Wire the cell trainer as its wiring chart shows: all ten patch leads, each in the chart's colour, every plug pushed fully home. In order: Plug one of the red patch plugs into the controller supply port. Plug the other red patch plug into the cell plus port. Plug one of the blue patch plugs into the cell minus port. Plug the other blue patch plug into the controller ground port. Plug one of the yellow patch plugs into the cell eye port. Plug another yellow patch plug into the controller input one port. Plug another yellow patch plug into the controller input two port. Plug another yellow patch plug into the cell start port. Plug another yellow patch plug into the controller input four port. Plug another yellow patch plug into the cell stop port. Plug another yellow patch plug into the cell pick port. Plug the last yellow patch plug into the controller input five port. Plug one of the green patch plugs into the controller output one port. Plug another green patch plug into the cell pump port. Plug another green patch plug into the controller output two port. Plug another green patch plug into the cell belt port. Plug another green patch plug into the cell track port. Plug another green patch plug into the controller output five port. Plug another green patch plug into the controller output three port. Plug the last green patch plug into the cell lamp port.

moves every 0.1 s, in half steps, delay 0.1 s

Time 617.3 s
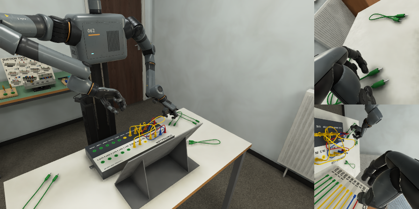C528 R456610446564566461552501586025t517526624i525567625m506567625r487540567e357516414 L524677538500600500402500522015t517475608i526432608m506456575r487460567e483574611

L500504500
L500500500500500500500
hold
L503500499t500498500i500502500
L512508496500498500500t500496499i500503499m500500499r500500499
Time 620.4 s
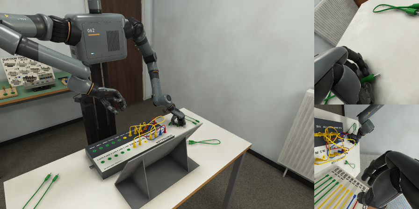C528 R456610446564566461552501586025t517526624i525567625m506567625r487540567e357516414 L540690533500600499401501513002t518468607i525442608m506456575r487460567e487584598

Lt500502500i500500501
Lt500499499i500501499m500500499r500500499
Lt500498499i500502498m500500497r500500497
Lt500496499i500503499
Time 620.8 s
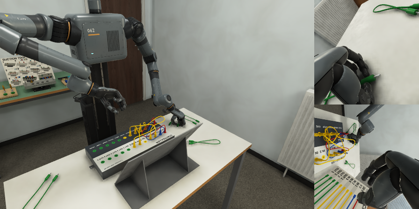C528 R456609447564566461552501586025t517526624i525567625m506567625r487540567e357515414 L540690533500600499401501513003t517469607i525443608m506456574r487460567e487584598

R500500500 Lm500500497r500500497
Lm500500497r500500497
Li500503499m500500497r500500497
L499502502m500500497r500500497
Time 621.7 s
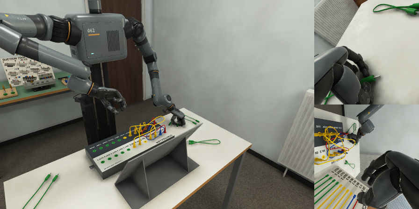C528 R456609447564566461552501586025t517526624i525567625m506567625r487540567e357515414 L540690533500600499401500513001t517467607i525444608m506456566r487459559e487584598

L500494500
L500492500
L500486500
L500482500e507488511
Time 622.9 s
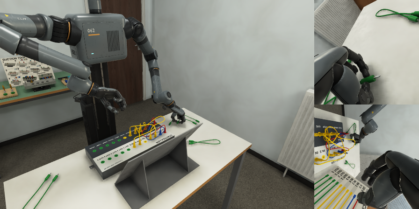C528 R456609447564566461552501586025t517526624i525567625m506567625r487540567e357515414 L539684533500600498401500513001t517467607i525444608m506456566r487458558e488581601

L505468515483510501500
L507464516477512502500
L508460514475512503500e491462537
L508456510475512503500
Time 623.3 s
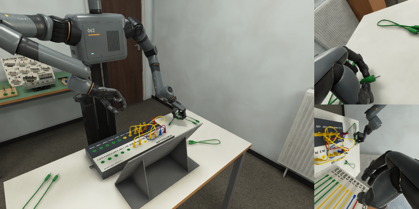C528 R456609447564566461552501586025t517526624i525567625m506567625r487540567e357515414 L541676536498599484402501520001t517467607i525444608m506456566r487458558e488574608

L505456508475512503500
L503458507476512504500
L501460503476512504500
L502460501475512506500
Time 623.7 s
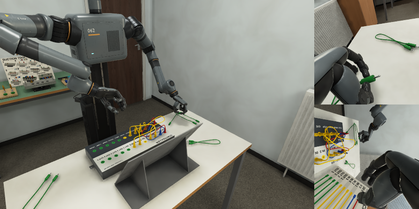C528 R456609447564566461552501586025t517526624i525567625m506567625r487540567e357515414 L542667537493594467404503529001t517467607i525444608m506456566r487458558e483569615

L502462501477512507500
L503460502477514507500
L503460502477514507500
L503460502477512507500
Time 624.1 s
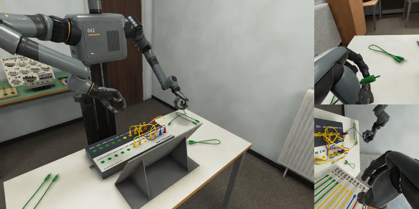C528 R456609447564566461552501586025t517526624i525567625m506567625r487540567e357515414 L542657537485586452408504538001t517467607i525444608m506456566r487458558e476568617

L504458500478512505500
L503458502479512504500e487502502
L502458501482512503500
L501458498483512504500
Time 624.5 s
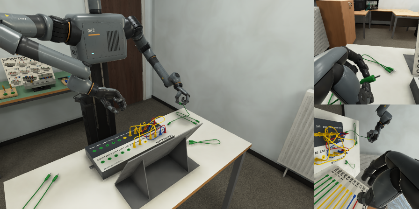C528 R456609447564566461552501586025t517526624i525567625m506567625r487540567e357515414 L542648537477577441411508545001t517467607i525444608m506456566r487458558e473568618

L503458495485514505500
L506458494486514503500
L506458494486512503500
L505458496486510503500
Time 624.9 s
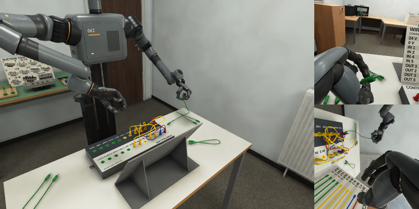C528 R456609447564566461552501586025t517526624i525567625m506567625r487540567e357515414 L543639537469570436416511553001t517467607i525444608m506456566r487458558e475565619

L503458495489510503500
L501458494489512503500
L500462496489510503500
L502470497492508502500e503500499
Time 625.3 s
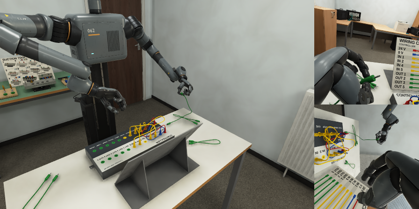C528 R456609447564566461552501586025t517526624i525567625m506567625r487540567e357515414 L543629536462563433420514558001t517467607i525444608m506456566r487458558e478563620

L501476498494506501500
L500482500494504501500
L500490500
L500498500i500504498
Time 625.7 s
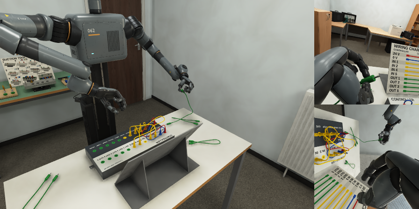C528 R456609447564566461552501586025t517526624i525567625m506567625r487540567e357515414 L544624535459560432422516561001t517467607i525444608m506456566r487458558e479562620

hold
hold
hold
hold
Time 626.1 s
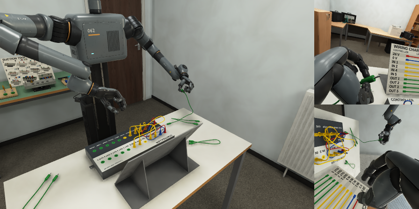C528 R456609447564566461552501586025t517526624i525567625m506567625r487540567e357515414 L544624535459560431422516561001t517467607i525444608m506456566r487458558e479562620

L500490496497502501500
L500478493497506501500
L500468488496508502500
L500462488495508504500
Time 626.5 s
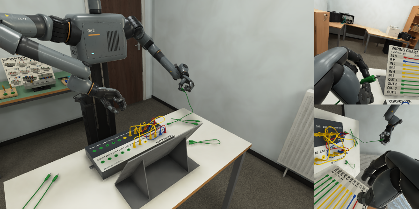C528 R456609447564566461552501586025t517526624i525567625m506567625r487540567e357515414 L543621534456559432424516563001t517467607i525444608m506456566r487458558e480561620

L501460487493510503500
L501460487493510503500
L499460486493510503500
L502460485493510503500
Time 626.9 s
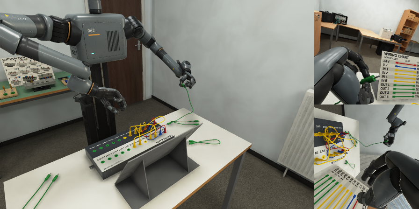C528 R456609447564566461552501586025t517526624i525567625m506567625r487540567e357515414 L544613531450554432428517567001t517467607i525444608m506456566r487458558e483558620

L502460485492510505500
L503462483494510506500
L503462480495510504500
L503462480494510501500
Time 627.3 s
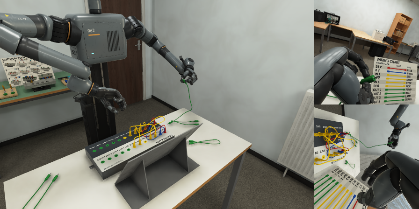C528 R456609447564566461552501586025t517526624i525567625m506567625r487540567e357515414 L544604528443550434433518572001t517467607i525444608m506456566r487458558e488556620

L502462482496508502500
L500460481499508502500
L500462481500508500500
L503462480500508500500
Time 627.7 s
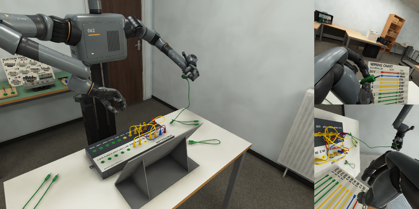C528 R456609447564566461552501586025t517526624i525567625m506567625r487540567e357515414 L544595524439548437437519576001t517467607i525444608m506456566r487458558e492553619

L503462480499508502500
L501464479497508501500t502496499
L502464478499508502500
L504464479499508502500
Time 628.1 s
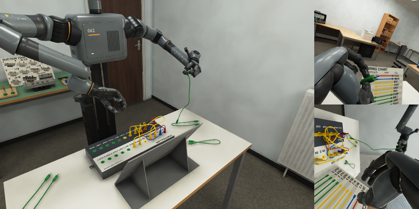C528 R456609447564566461552501586025t517526624i525567625m506567625r487540567e357515414 L545587520435547441442519579001t517467607i525444608m506456566r487458558e497549618

L504462479499508502500e521492489
L502462478500508500500
L502462478500508500500
L503464476499508502500
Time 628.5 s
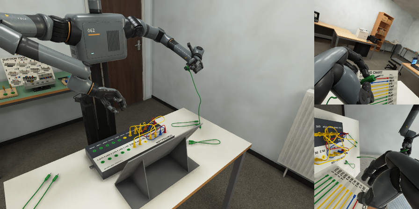C528 R456609447564566461552501586025t517526624i525567625m506567625r487540567e357515414 L545579515431546445447519583001t518467607i525444608m506456566r487458558e501547616

L502470478499508502500
L500474481498506499500
L498480487500504500500
L498486492
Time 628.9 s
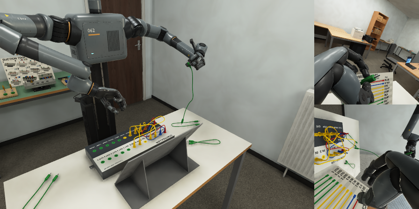C528 R456610446564566461552501586025t517526624i525567625m506567625r487540567e357515414 L545573511428546448451519585001t518467607i525444608m506456566r487458558e506544613

L499492494500502500500
hold
hold
hold
